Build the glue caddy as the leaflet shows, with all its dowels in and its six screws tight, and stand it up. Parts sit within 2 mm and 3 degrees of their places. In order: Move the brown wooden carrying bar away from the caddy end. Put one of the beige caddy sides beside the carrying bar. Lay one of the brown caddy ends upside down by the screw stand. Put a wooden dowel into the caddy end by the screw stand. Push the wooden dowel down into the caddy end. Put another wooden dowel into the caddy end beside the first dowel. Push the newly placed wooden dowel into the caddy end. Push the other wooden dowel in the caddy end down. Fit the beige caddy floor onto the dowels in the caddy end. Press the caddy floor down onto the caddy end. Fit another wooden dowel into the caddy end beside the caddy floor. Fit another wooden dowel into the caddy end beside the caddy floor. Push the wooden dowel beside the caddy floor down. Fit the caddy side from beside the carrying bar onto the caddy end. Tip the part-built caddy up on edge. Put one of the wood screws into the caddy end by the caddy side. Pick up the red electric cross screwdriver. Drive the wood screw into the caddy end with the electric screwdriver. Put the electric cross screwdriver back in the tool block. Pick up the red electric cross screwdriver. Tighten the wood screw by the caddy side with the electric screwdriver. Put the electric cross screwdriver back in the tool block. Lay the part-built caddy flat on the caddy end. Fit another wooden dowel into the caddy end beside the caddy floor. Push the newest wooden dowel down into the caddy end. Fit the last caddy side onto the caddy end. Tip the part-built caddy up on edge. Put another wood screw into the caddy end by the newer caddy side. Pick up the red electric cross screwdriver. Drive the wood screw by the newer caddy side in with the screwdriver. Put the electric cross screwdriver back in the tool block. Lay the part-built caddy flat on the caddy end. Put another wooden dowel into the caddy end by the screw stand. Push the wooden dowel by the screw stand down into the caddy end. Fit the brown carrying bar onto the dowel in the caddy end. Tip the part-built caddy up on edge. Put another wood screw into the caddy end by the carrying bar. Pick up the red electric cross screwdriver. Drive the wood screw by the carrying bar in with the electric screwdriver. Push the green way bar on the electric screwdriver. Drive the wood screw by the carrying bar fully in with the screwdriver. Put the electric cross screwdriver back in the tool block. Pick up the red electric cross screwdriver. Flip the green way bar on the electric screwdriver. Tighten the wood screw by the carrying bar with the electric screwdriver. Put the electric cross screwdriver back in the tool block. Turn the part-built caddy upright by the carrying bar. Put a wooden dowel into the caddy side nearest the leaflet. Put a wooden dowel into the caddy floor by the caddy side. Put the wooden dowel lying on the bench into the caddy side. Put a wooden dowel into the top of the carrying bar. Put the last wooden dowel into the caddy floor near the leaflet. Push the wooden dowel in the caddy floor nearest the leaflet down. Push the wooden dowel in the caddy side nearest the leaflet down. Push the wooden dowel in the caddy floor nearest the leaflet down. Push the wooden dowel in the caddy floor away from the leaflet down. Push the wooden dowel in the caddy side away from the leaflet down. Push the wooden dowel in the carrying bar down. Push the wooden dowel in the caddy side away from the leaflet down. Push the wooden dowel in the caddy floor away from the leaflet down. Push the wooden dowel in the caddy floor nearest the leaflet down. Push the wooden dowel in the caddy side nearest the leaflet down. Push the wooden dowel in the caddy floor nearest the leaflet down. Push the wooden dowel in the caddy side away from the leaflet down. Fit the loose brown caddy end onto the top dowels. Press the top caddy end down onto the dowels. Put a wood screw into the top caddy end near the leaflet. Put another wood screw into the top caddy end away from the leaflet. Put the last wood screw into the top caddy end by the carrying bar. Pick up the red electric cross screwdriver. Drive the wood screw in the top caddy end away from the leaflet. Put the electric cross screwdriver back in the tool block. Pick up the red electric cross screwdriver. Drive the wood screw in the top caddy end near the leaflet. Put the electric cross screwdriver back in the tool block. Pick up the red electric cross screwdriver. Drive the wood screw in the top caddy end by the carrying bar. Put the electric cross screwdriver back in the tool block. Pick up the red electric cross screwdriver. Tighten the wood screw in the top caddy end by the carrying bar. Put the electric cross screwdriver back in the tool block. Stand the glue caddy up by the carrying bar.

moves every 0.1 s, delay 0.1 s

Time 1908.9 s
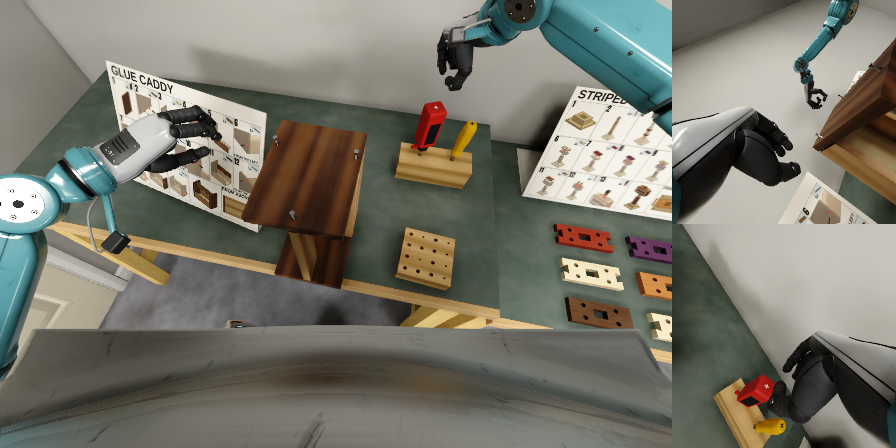C563 R557591377501600499486501599008t518530606i518564608m506543574e603551296 L452584331542565563438572467021t515471624i521436626m504435625e398592230 E500562

R505511513
R502507509
R501504505
hold
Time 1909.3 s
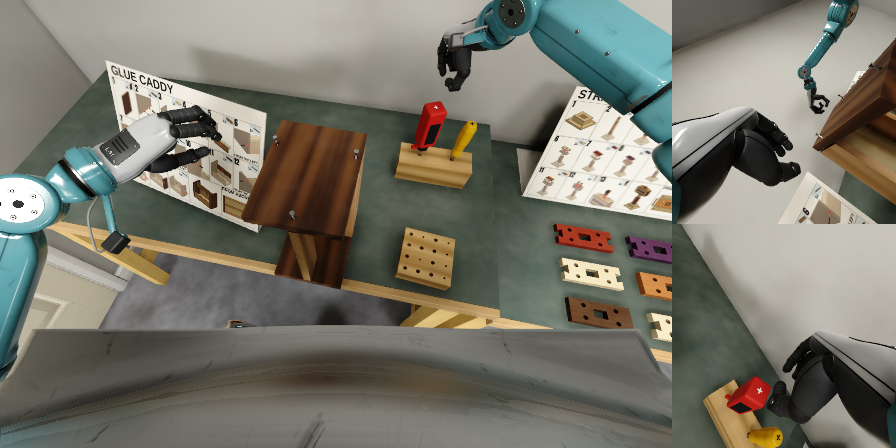C564 R558595382500600499485501599008t518530606i518564608m506543574e600551297 L452584331542565563438572468021t515471624i521436626m504435625e398592229 E500562

hold
hold
Rt500499502i500501502
Rt501493510i499509511m500501510
Rt501479517i497524517m498514535
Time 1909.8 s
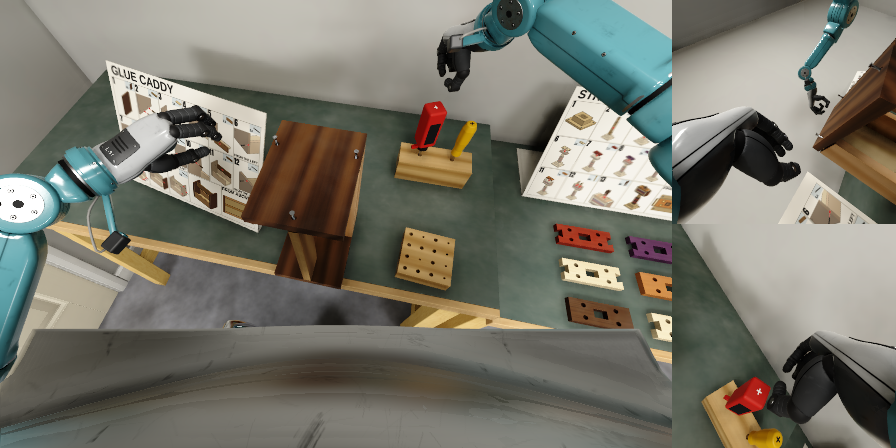C563 R558596383500600500485500599009t518530606i518564608m506543574e600552297 L452584331542565563438572468021t515471624i521436626m504435625e398592230 E500562

Rt498466515i502533513m498537547
Rt500467507i504527505m498557537
Rt498479500i505516499m499542517
Rt498491498i503507498m500526501
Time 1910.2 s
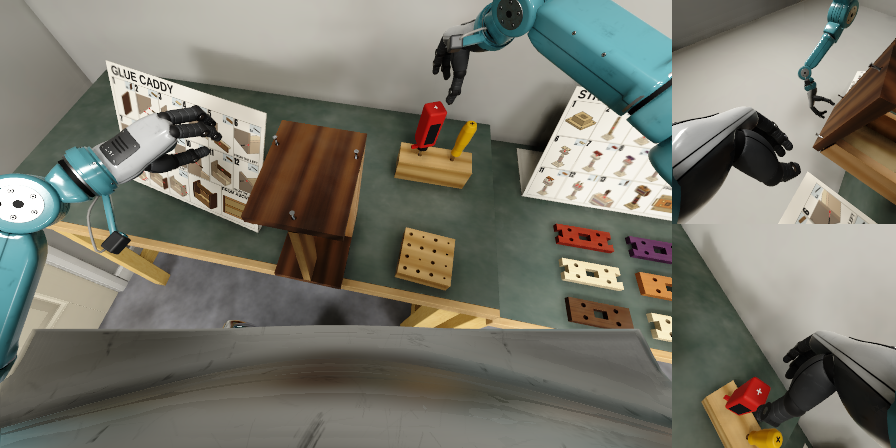C563 R558596383500600500485500599076t517497625i518599626m504578623e600552297 L452584331542565563438572468021t515471624i521436626m504435625e398592230 E500562

Rm501512499
hold
R500502500t499500500i500503499m500503500
R499506500
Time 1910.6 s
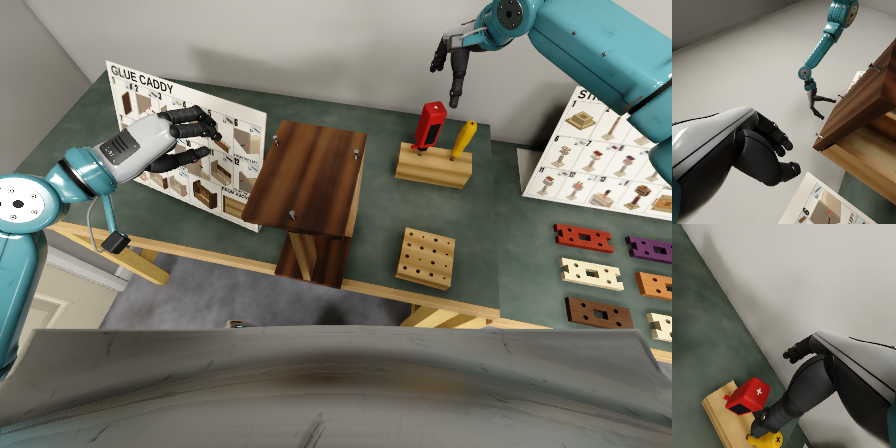C563 R558596383500600500485500599096t515488623i521602625m504605625e600552297 L452584331542565563438572468021t515471624i521436626m504435625e398592230 E500562

R499510500t500503501i500501500m500497500
R500515499e500503499
R500517499t500504501i500498500m500496500
R499517500t500509502i500497501m500499500
